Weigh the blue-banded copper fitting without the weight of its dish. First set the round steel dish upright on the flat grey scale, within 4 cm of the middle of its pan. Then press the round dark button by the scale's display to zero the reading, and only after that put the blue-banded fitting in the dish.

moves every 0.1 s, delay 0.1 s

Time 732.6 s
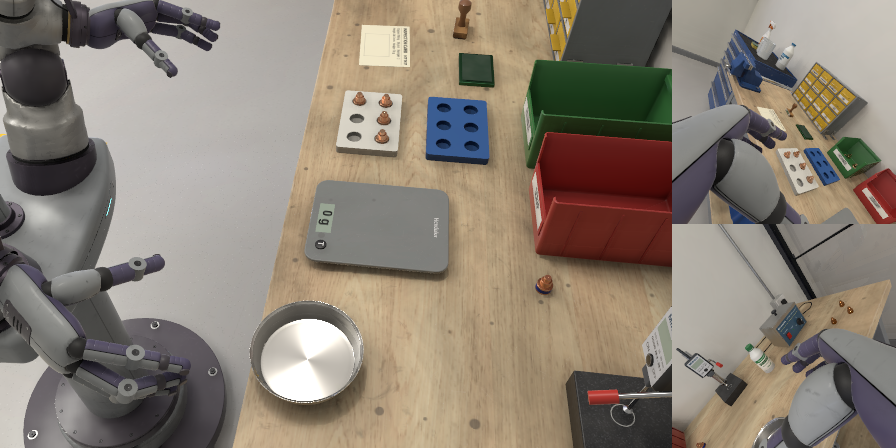C551 R454639333587537533531512405106t516488636i528615637m506616638r482616634 L443643455586538465465492407106t517512636i528385637m505384638r482384634

hold
R502502503499500501500t500506501i499494501m500494500r501494500
R504504507496499503500t500511501i499489501m500488500r501488500
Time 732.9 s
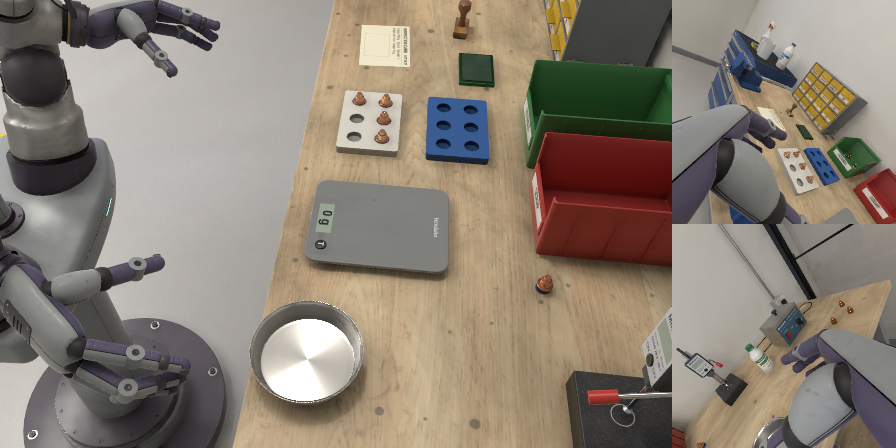C551 R454639333587538532530511405106t516489636i528613638m505614638r483614634 L443643455586538465465492407106t517512636i528385637m506384638r482384634

R507506513493498505500t500512501i499487500m500488500r501488500
R509508517490497507500t500512500i499490500m500488500r501489500
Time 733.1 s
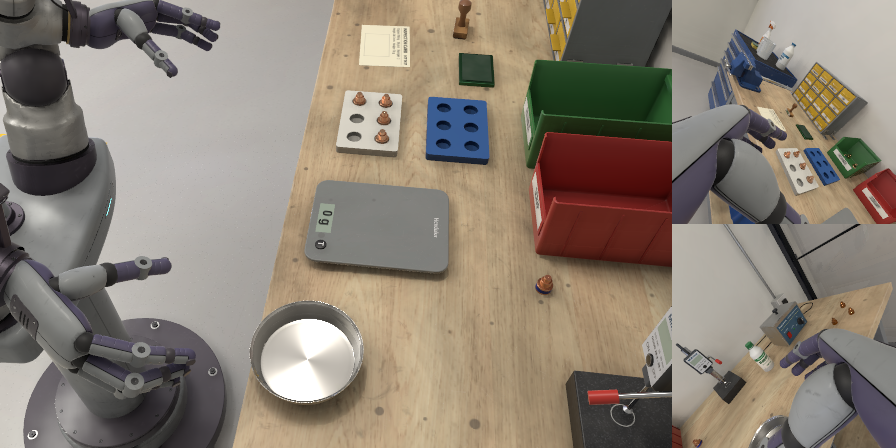C551 R456641336585542532531508405090t517498637i527604638m505605638r483605634 L443643455586538465465492407106t517512636i528385637m506384638r482384634

R511510519488496508500t500511500i499490500m500488500r501489500
R512510519487495509500t500511500i499489500m500488500r501489500
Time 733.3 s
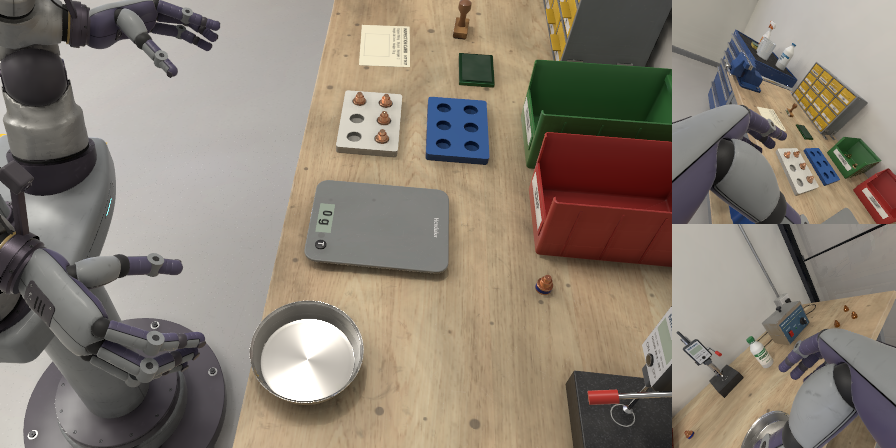C551 R458643340581551530534502406077t517505637i527598638m506598638r484599634 L443643455586538465465492407106t517512636i528385637m505384638r482384634

R511510519486495510500t500511500i499490500m500488500r501489500
R510509518486495510500t500510500i499490500m500495500r501490500
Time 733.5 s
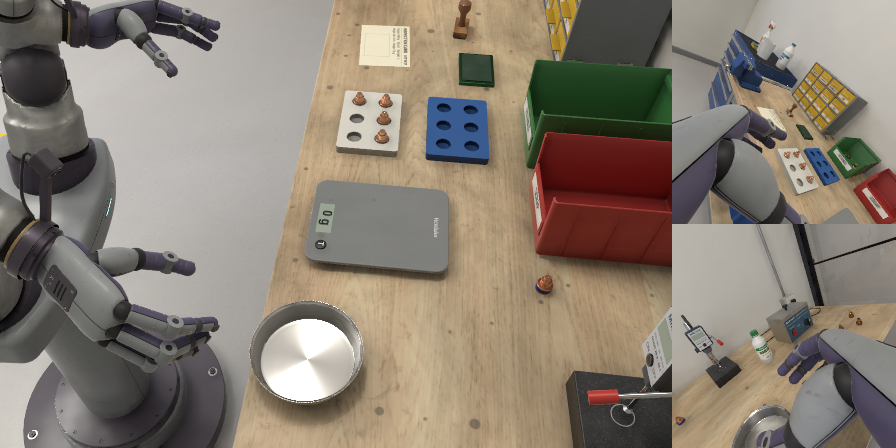C551 R460646344576560527537495407062t517512637i526591638m506590638r485592634 L443643455586538465465492407106t517512636i528385637m506384638r482384634

R510509517486495510500t500502500i500495500m500495500r500495500
R510510516486495510500t500502500i500496500m500497500r500497500
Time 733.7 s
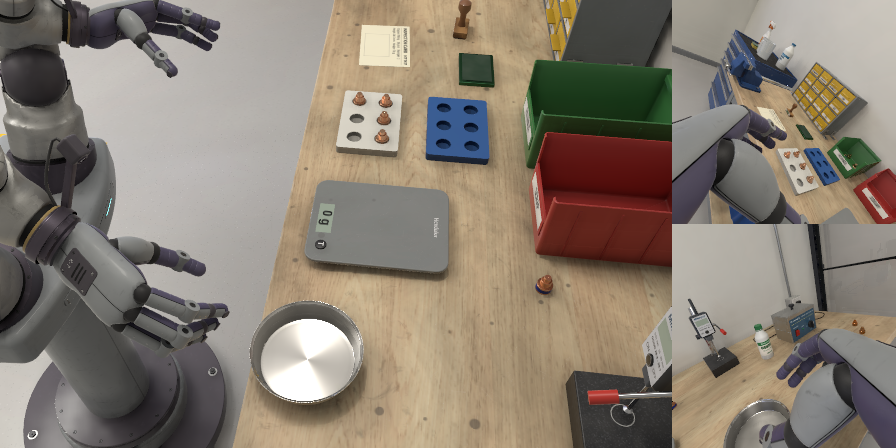C551 R462648347570568523541488410054t517516637i526586638m506588638r485587634 L443643455586538465465492407106t517512636i528385637m506384638r482384634

R511510517486495510500t500499500m500499500
R510510516486496510500t500510499i499493499m500497499
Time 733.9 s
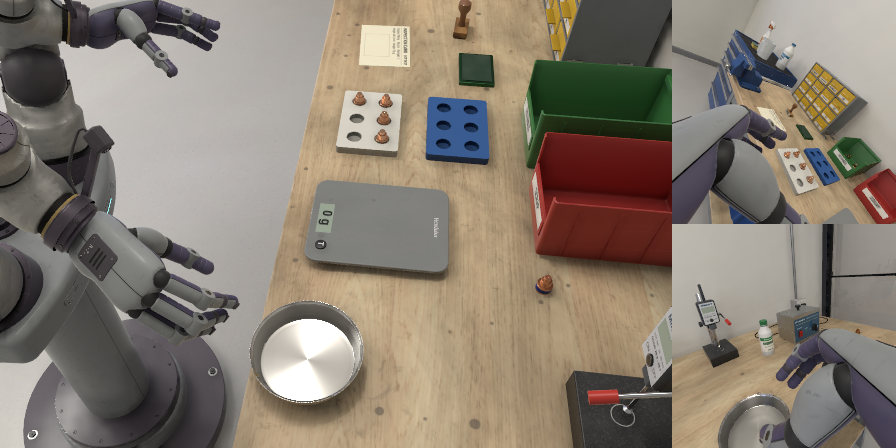C551 R464651351563576517545482413053t517516637i526585638m506586638r485586634 L443643455586538465465492407106t517512636i528385637m505384638r482384634

R510511515487496510500t500502500i500500499m500499500
R510512515487495510500i500501500
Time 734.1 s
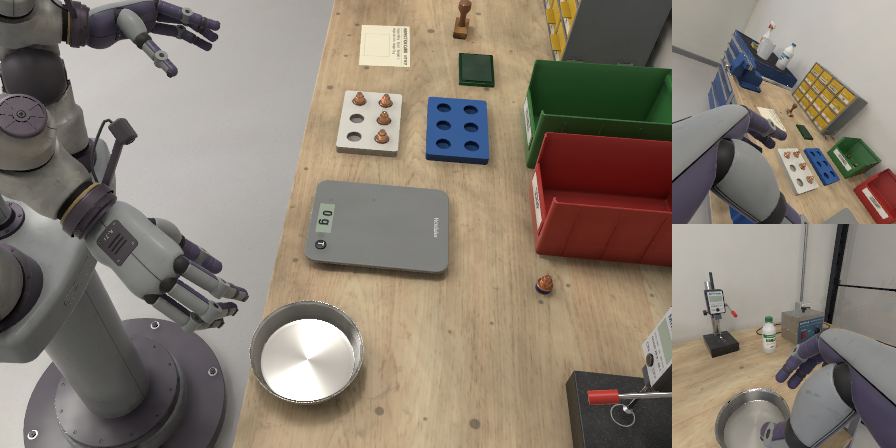C551 R466653354556582511549478416046t517521637i525581638m506585638r485586634 L443643455586538465465492407106t517512636i528385637m506384638r482384634

R510513515486495509500
R510514515486495510500
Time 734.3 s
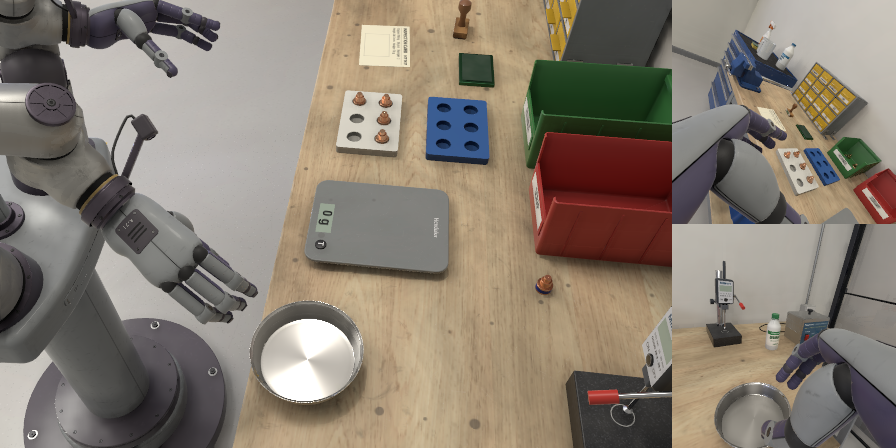C551 R468656356551586506553474419049t517519637i525584638m505585638r485586634 L443643455586538465465492407106t517512636i528385637m506384638r482384634

R510516514486495510500
R510519514486495510500
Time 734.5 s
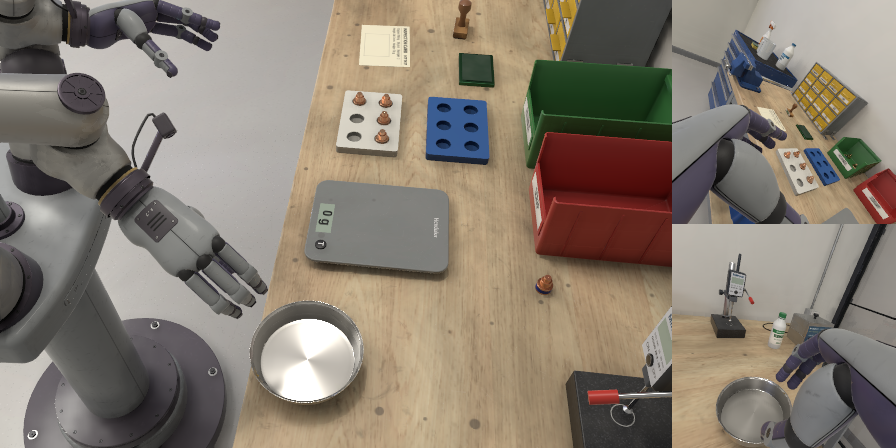C551 R470660359542591497560470426050t516518637i525584638m505585638r485586634 L443643455586538465465492407106t517512636i528385637m506384638r482384634

R510521511487496509500
R509522508489497508500
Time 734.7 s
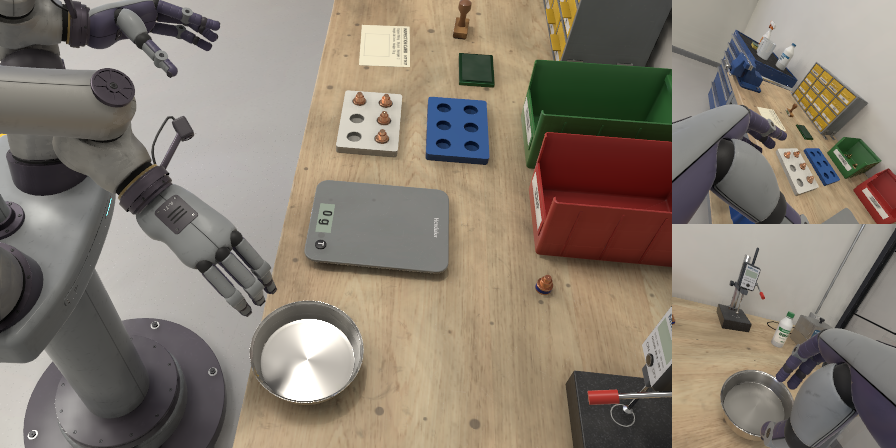C551 R472663361537592491563468430050t516518637i525584638m506585638r485586634 L443643455586538465465492407106t517512636i528385637m505384638r482384634

R506521504491497506500
R504517501494498504500
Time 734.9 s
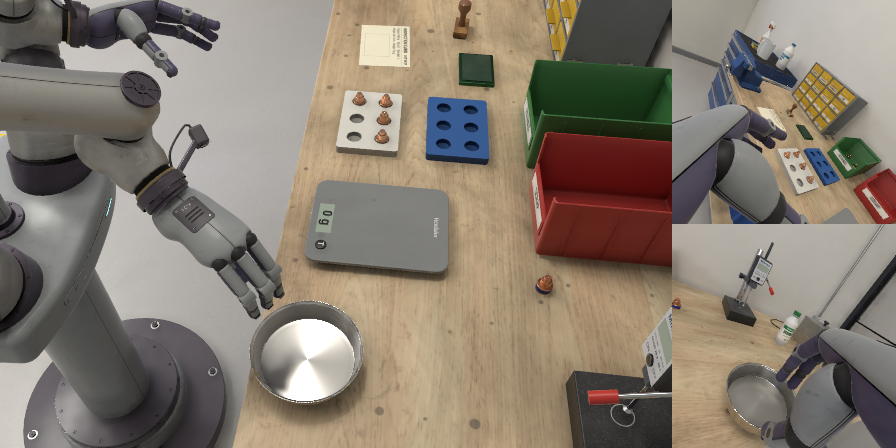C551 R474669362531593483567466434050t516518637i525584638m505585638r485586634 L443643455586538465465492407106t517512636i528385637m506384638r482384634

R502511500
R501505499
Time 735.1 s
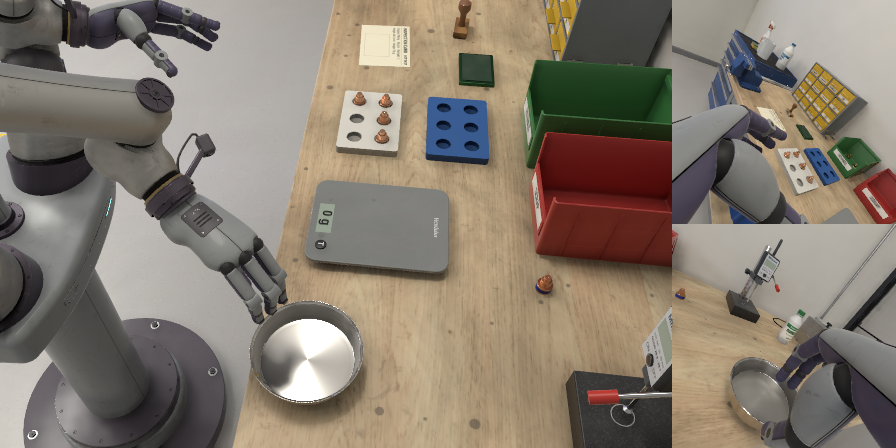C551 R474672362530594481568465436050t516518637i525584638m505585638r485586634 L443643455586538465465492407106t517512636i528385637m505384638r482384634

R500501499500500500500
R500500500
